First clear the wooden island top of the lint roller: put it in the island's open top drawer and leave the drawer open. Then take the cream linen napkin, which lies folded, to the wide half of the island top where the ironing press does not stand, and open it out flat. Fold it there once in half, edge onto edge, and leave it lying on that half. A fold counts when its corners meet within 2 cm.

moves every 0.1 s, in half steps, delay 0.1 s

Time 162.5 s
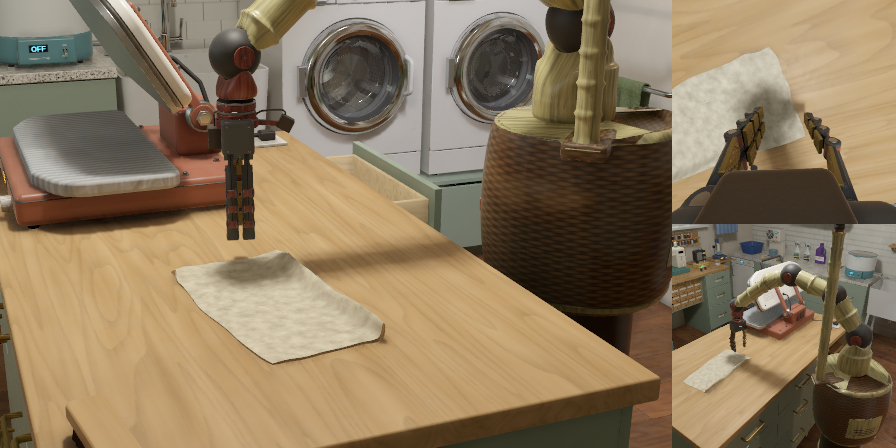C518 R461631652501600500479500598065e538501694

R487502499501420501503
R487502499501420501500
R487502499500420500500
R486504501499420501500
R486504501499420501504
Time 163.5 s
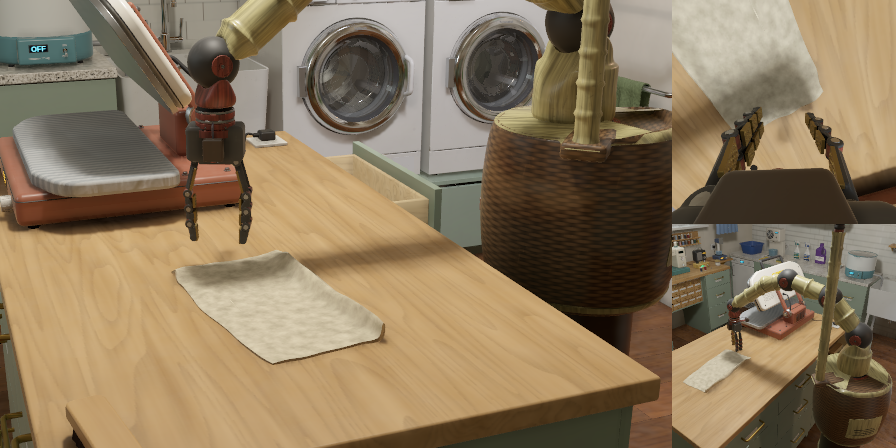C518 R452635651500600500400500494069e532509693

R497500500499466501500
R501496501499482501500
hold
hold
hold
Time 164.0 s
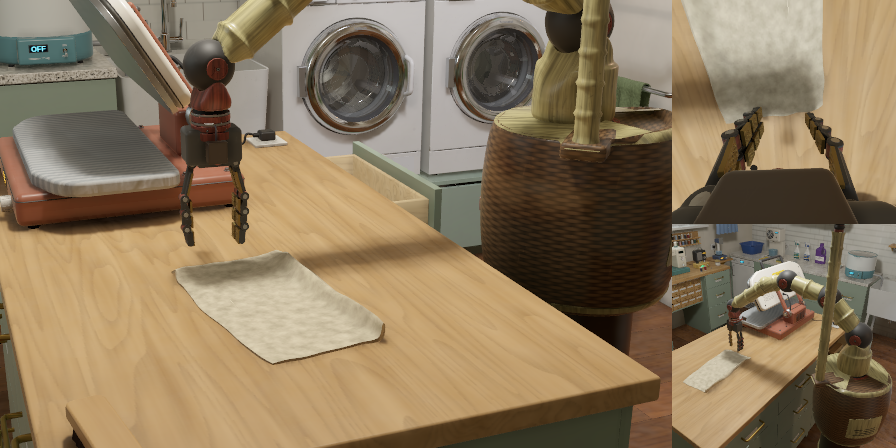C518 R451636651500600499406500466069e531510693

R516506512501500499500
R531514526501498499495
R540520536501496499500
R537518534500496500500
R529524524501496499500
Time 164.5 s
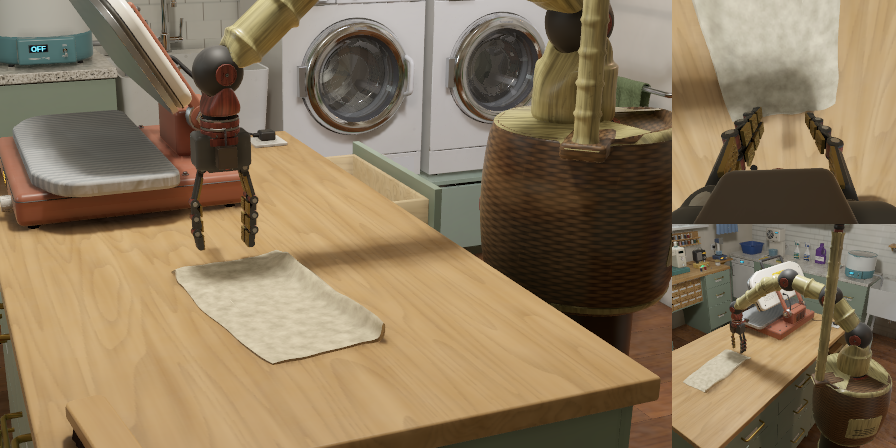C518 R455639655501600500407501465069e533508694

R516524512
R504514504
R501504501
hold
hold
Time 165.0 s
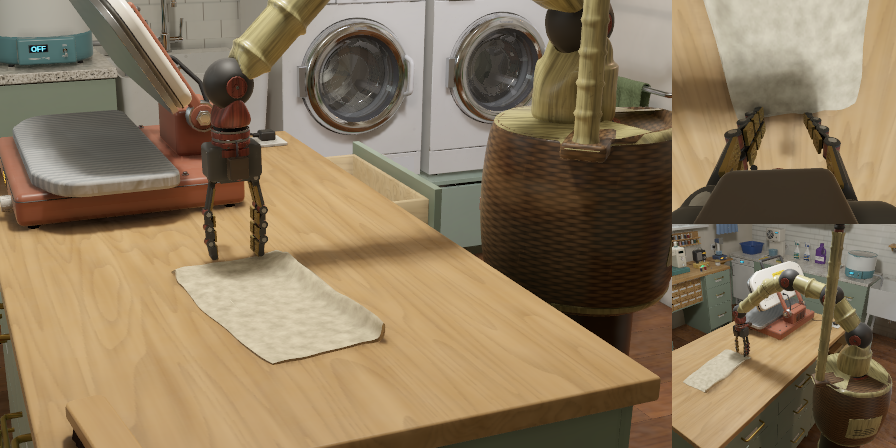C518 R459644658502600501407502463064e533509695

hold
hold
hold
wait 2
R504498501
R504502501
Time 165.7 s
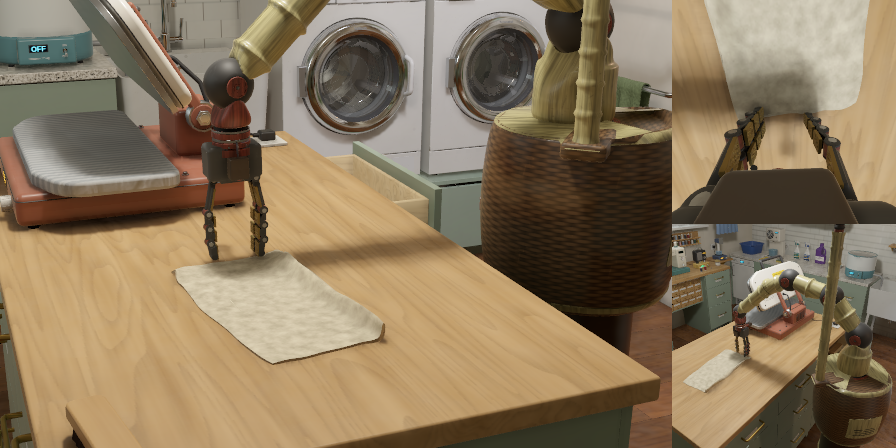C518 R459644658502600501407502463064e533509695

R504506501
R503506503
R503506503
R501506501
R504496501
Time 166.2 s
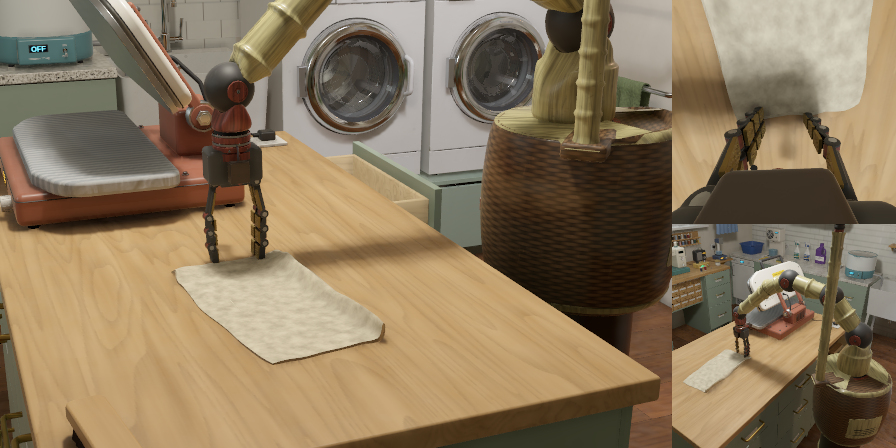C518 R459646658501600501407502463064e532510695

hold
hold
hold
hold
hold
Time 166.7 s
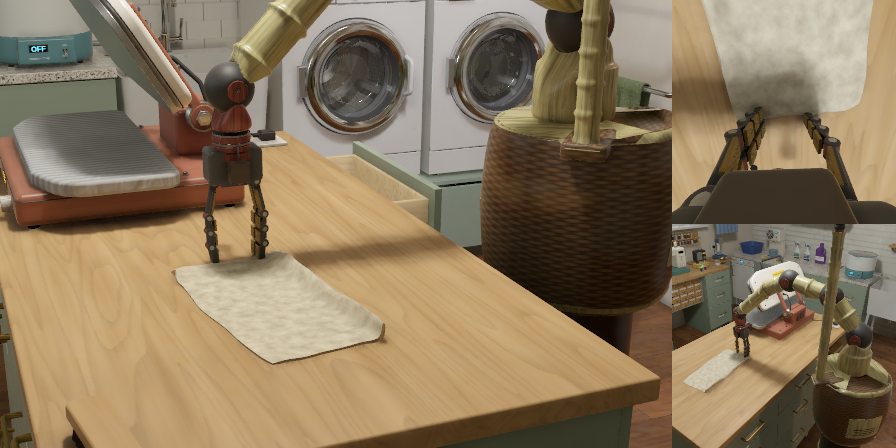C518 R459646658502600501407502463064e532510695

R501498501500500500506
R501498501500500500511
R506500503
R507500504500500500516
R510500504
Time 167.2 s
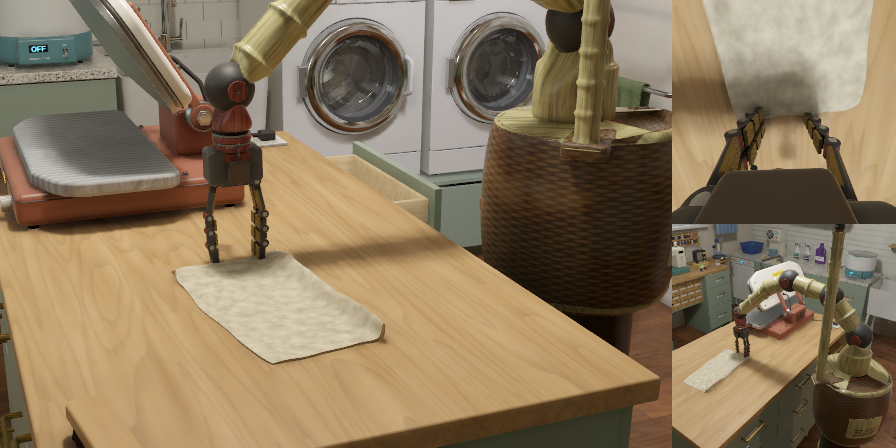C518 R459646658501600501407502463064e532510695

R510502504500500500520
R510500504
R509500505
R507498504
R510498504
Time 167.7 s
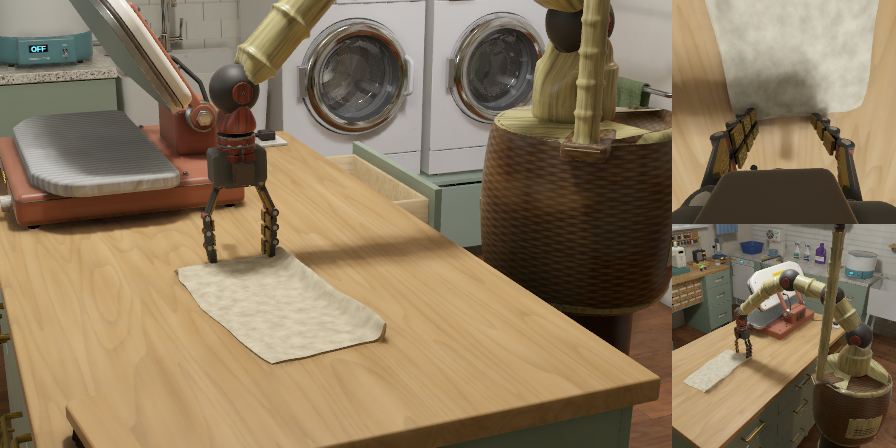C518 R461646659501600500407501463086e533509695

hold
hold
hold
R497478497
R488460489
R466456469499500501500
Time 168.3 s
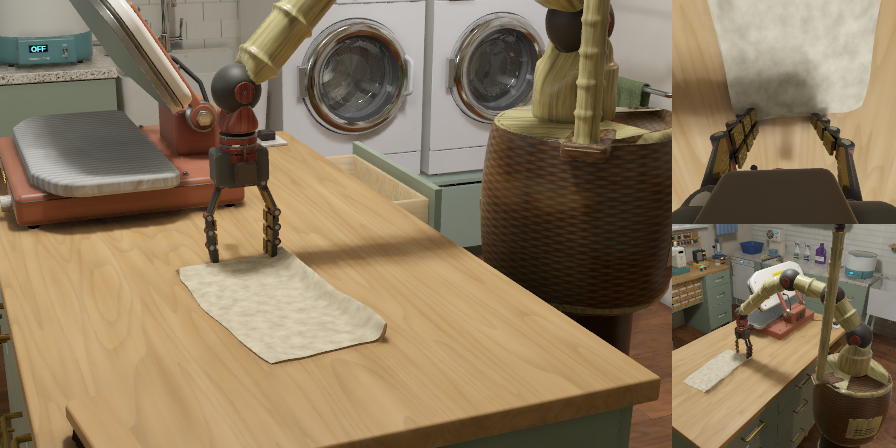C518 R461646659502600501407502463086e533508695

R450468454
R441478446
R441482449500500503500
R456484462
R472486474
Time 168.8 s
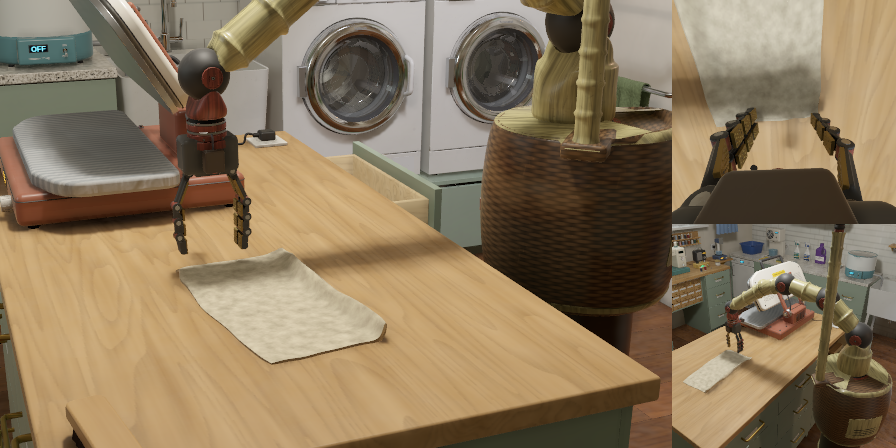C518 R448639648501600501407501463086e529516691

R488488489
hold
hold
hold
hold
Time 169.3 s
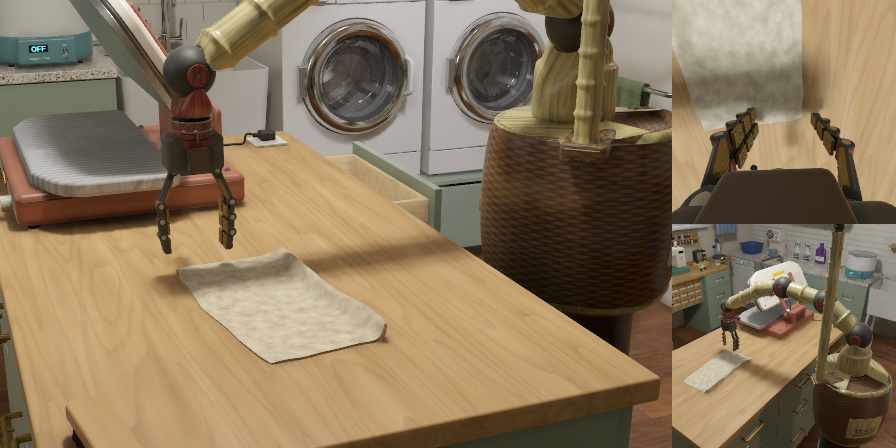C518 R444637645500600500407500463086e528519689

hold
R496496499500488500500
R490498496500472500504
R484500494499458501500
R481500494499450501506
R478498494500444500500
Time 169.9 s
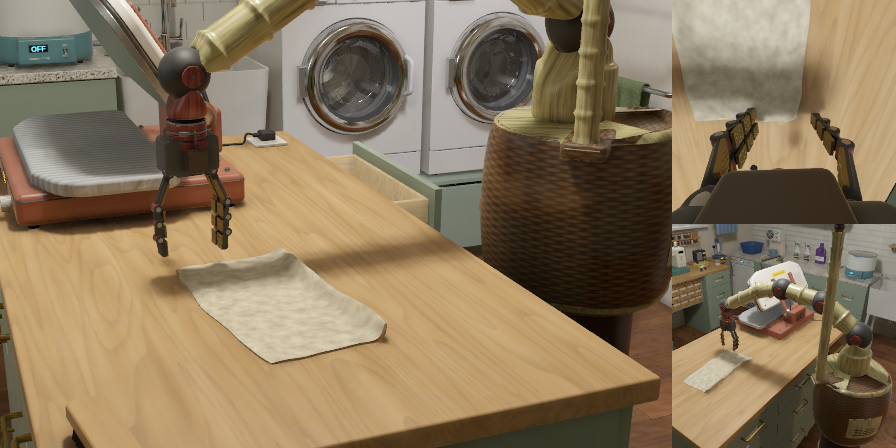C518 R442638644500600500415500447086e526522689

R477498493500442500509
R477500493499442501500
R477500493499442501503
R478500494500442503500
R478500494500444503500
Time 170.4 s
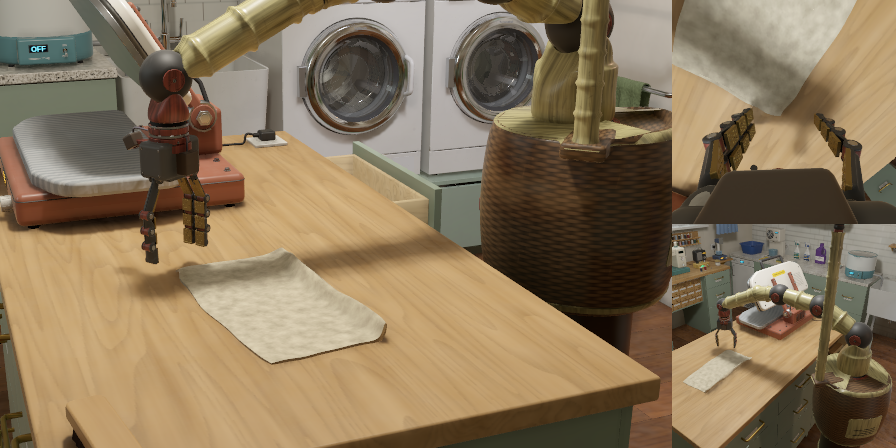C518 R435638641501600500452500412097e523531688

R481500494500448500500
R483498495500454500503
R490500496500464500500
R496498499499476501500
hold
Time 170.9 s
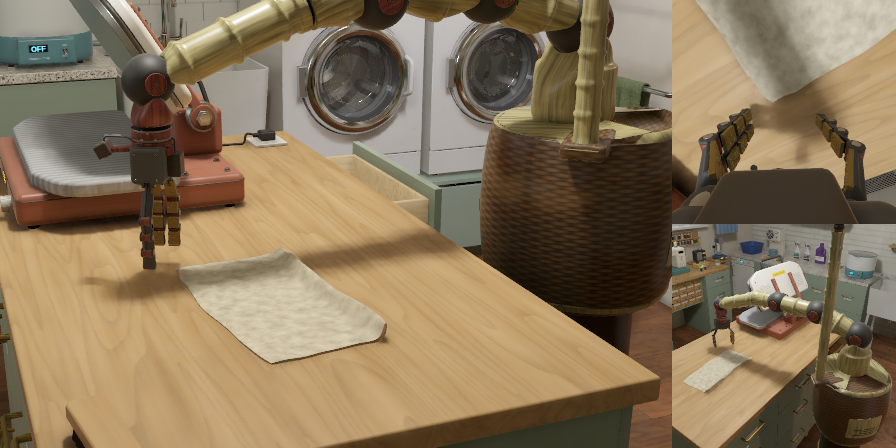C518 R429640639501600500495500400100e520542687

hold
hold
hold
R522482493500518500497
R539464484500540500500
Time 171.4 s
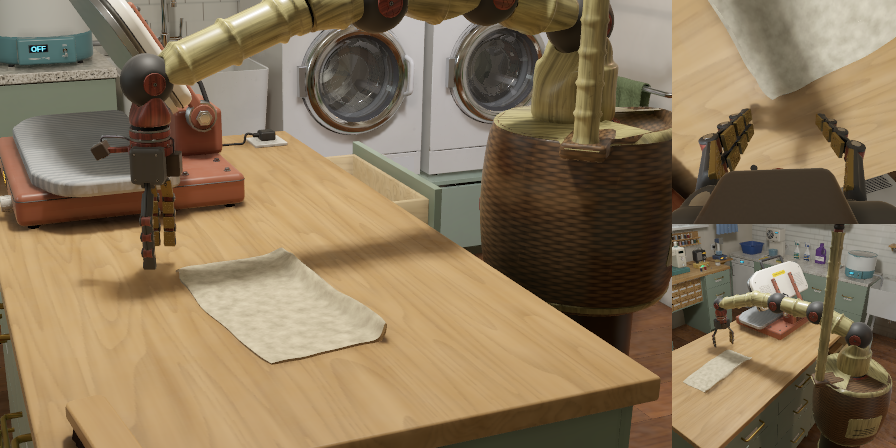C518 R428640639500600500499500400100e520542687

R558446472501560501496
R568444467500572500500
R568452459500578500500
R559464456499580499496
R552478455500580497500
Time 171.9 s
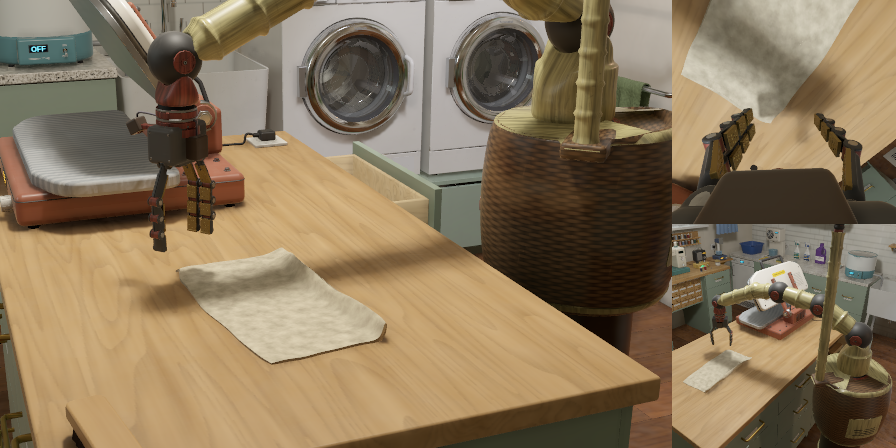C518 R441629632499600500448499414096e528523683

R546484456500580497500
R546488453500580497500
R546488450500580500500
R547490448500580500500
R549492450500580500497
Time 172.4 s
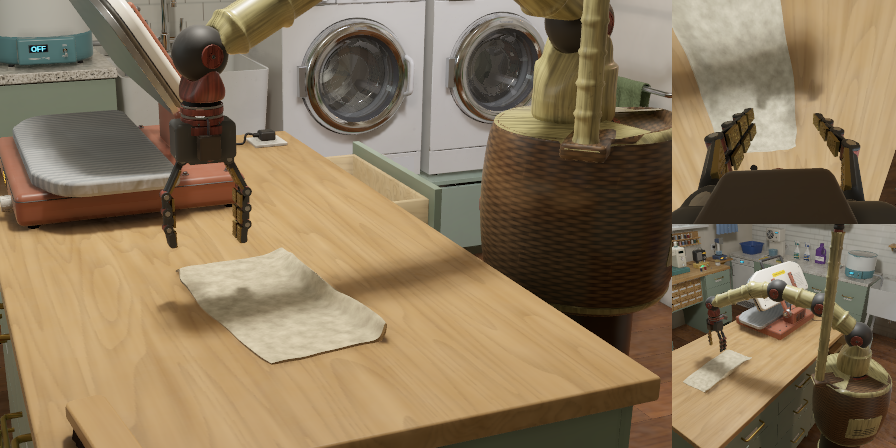C518 R453626619500600500404500471093e534519677

R546494450499580499500
R544494449499580499500
R544496449499580499496
R544496449500580500500
R544496449499580501500
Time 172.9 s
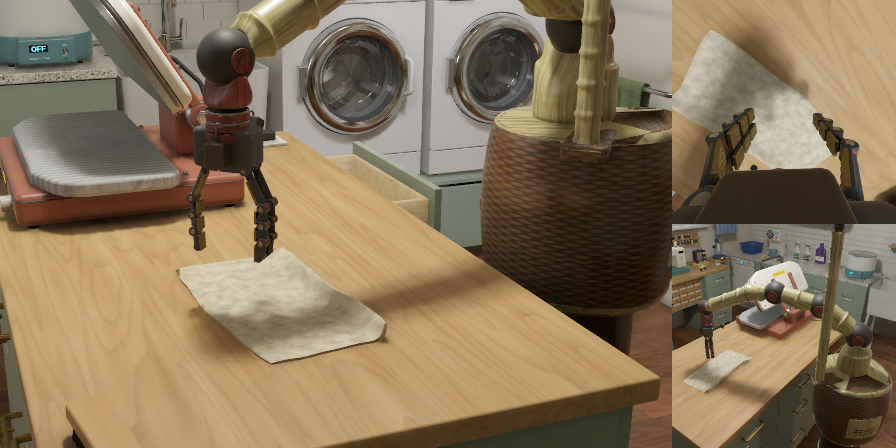C518 R464625605500600500409500542090e540519670

R544496449499580501500
R543498450499580499500
R542500449499580499500
R540504447499580499497
R540502447497580500500
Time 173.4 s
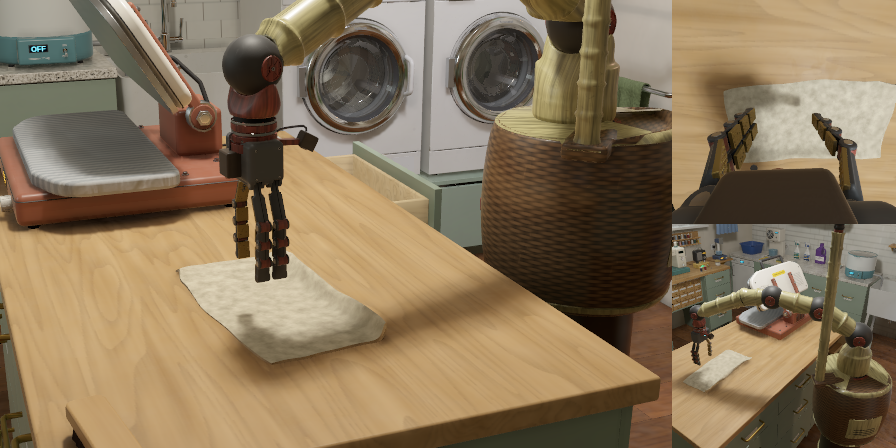C518 R474626591500600500460500592089e545522663

R540506453500580500500
R538506453499580501500
R537516450497580500500
R537522447497580500500
R535528450499578499500
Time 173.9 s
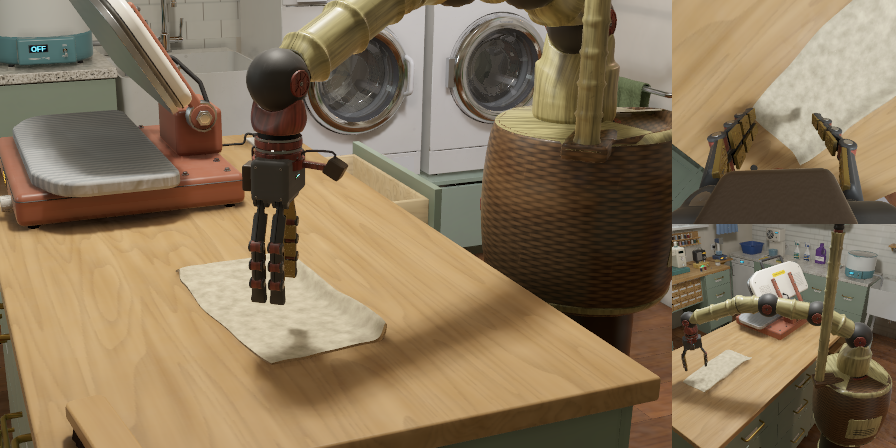C518 R483629577500600500531500595089e549529655

R531526455500570500500
R523520469500554500500
R518512481499536501500
R511502494497518500500
R509498502497506500500
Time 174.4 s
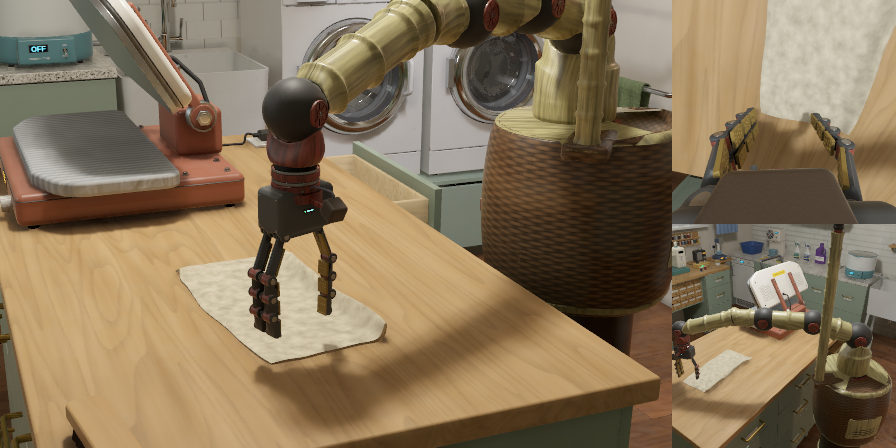C518 R488635566500600501576499565086e551543649

hold
hold
R518502519500508500460
R533506533500516500460
R543504542500520500460
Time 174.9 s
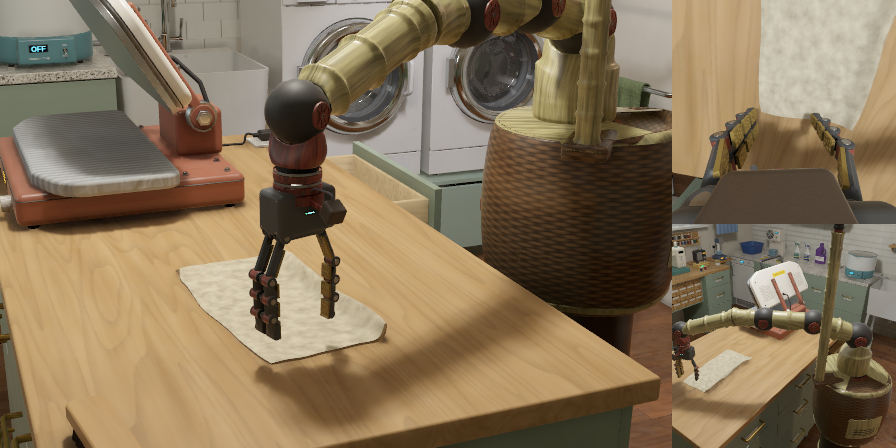C518 R490636566500600500579500561086e552541649

R544504541500520500500
R543510536500518500460
R540516531500514500460
R536520525500506500460
R534520523500502500460
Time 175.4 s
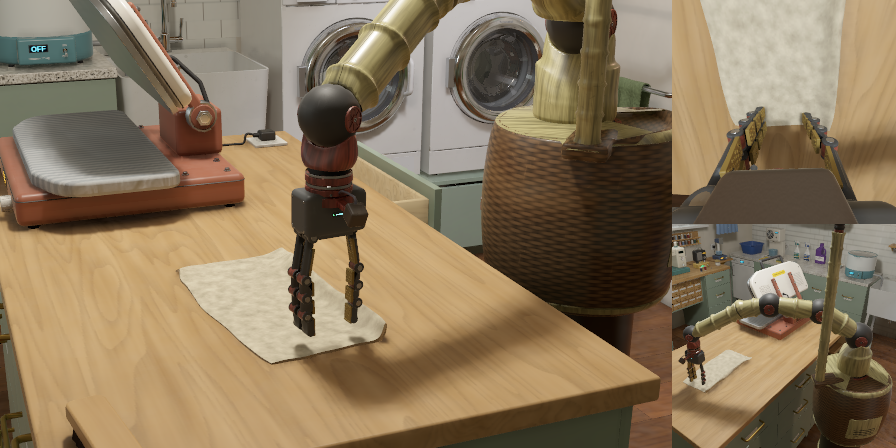C518 R500640575500600499588501547055e556524653

R535518521501500499465
R535514521
R532506518
R530500517
R530494517
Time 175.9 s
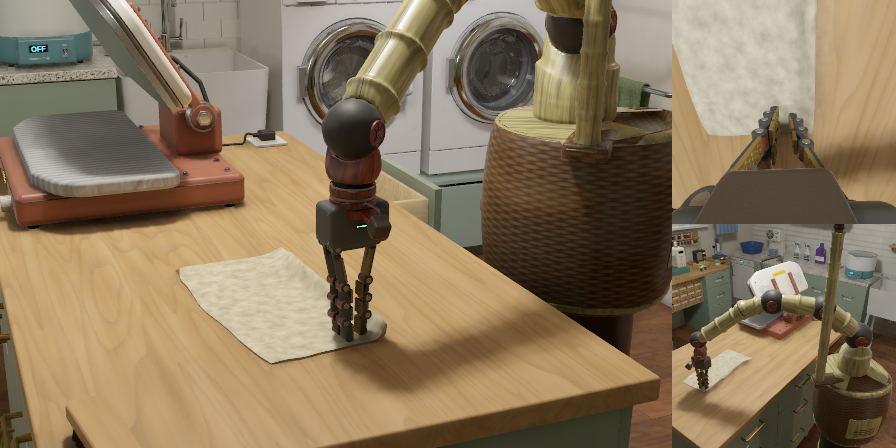C518 R508645580500600500588500547011e560519654

R530496517
R532496516
R532496516
R532496516
R530498517
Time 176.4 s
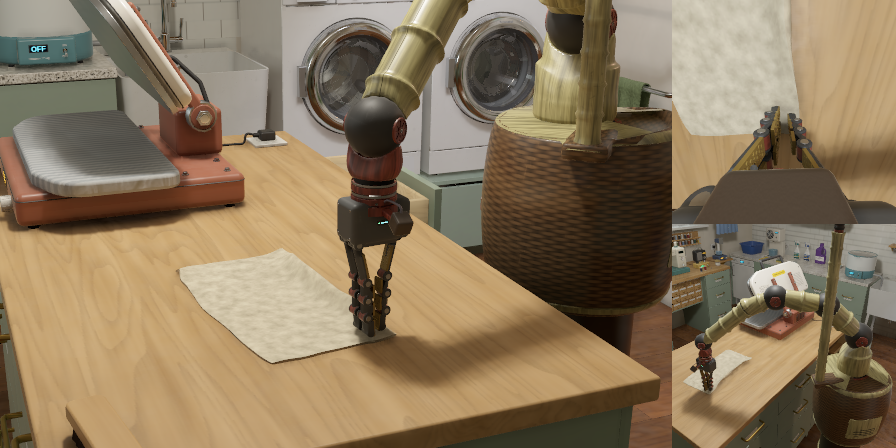C518 R515645584500600500588500547012e563513656

R529496516
R529494516500500500507
R526480516
R517460511500500500526
R504436504
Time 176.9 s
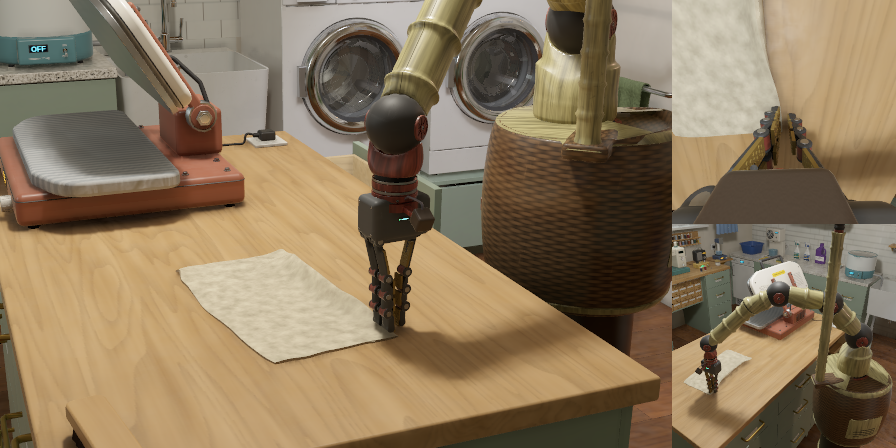C518 R522644588500600500588500547012e567508658

R489424498500498500540
R458422481500496500540
R435432467501494501540
R423442459503492500540
R429448462500492500540
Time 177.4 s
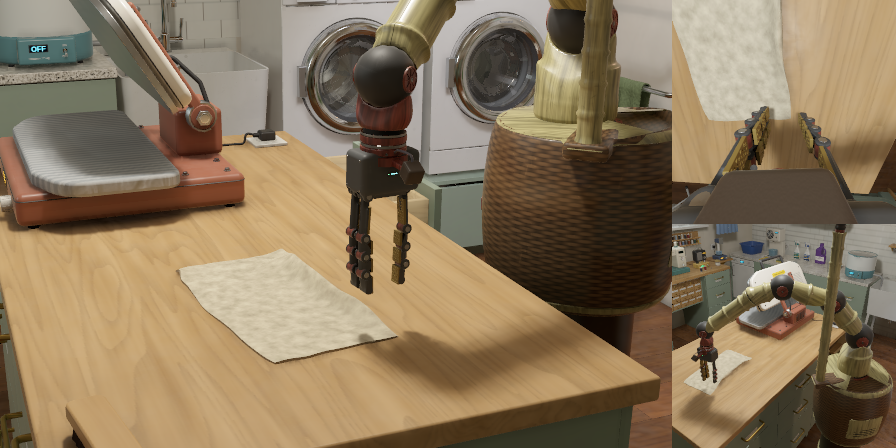C518 R515627585500600500587501549051e566503660

R448458471500494500540
R467468483
R487482493
hold
hold
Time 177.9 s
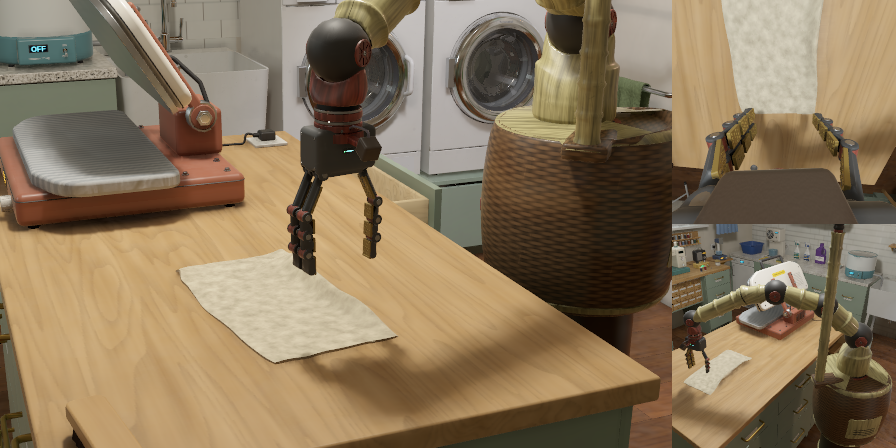C518 R502618578500600500585500552096e560509658

hold
R501496501
hold
R501496501
hold
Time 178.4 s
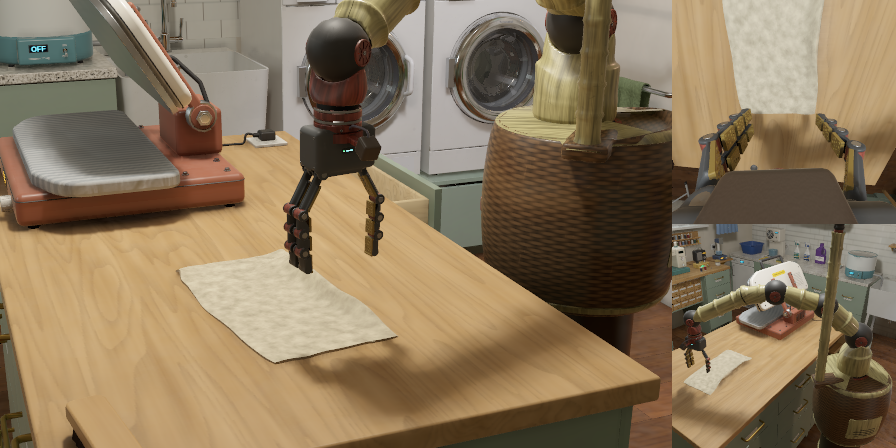C518 R502618578500600500585500552100e560509658

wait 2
R514480518500498500500
R527462536500496500504
R539440552499494501500
R548430563499494501506
R551426569500494500500
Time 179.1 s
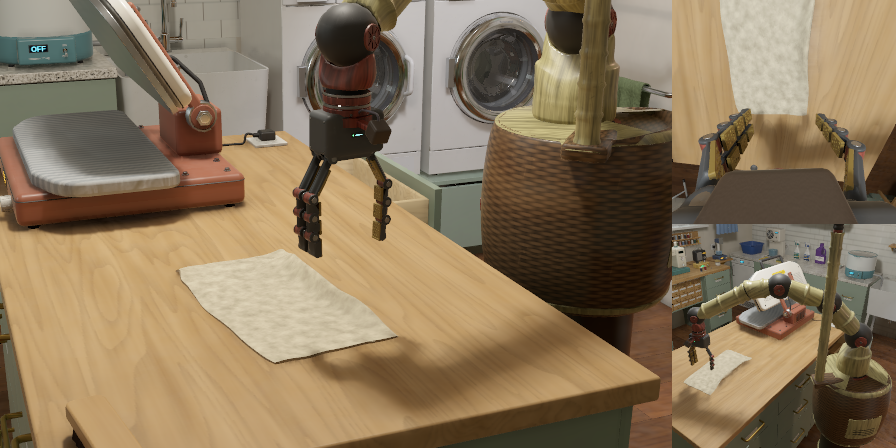C518 R506612584500600500584500555100e564499663

R550428570501494499508
R547432564501494499500
R544438559503494497500
R535452545
R524466530503498500500
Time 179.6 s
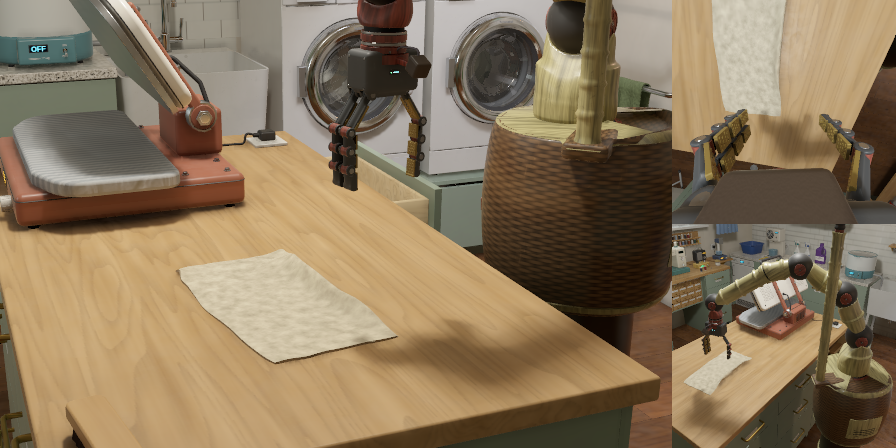C518 R518595600499600499581501559109e575479678

R513484515
hold
hold
R501496501
hold
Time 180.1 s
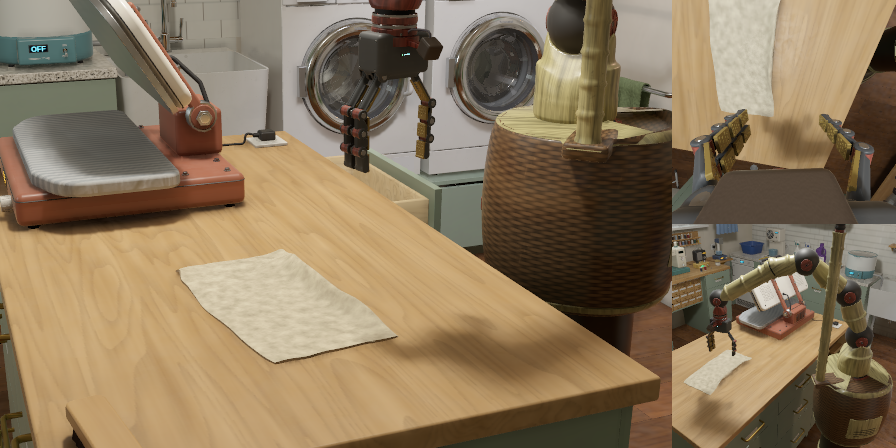C518 R521591604499600500580501560109e577475682

hold
hold
hold
hold
hold
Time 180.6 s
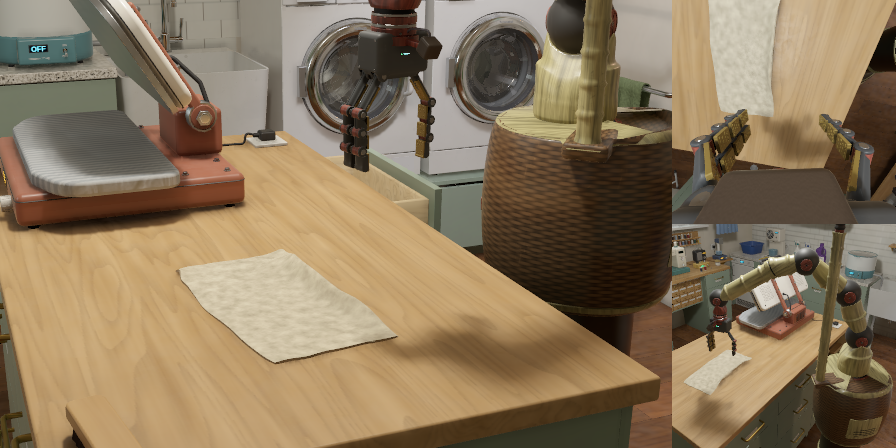C518 R521591604499600500580500560109e577475682

hold
hold
hold
hold
hold
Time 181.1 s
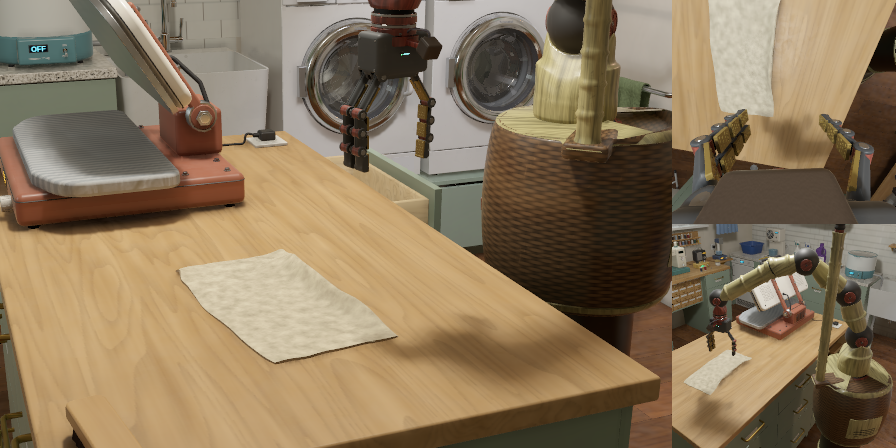C518 R521591604499600500580500560109e577475682

done
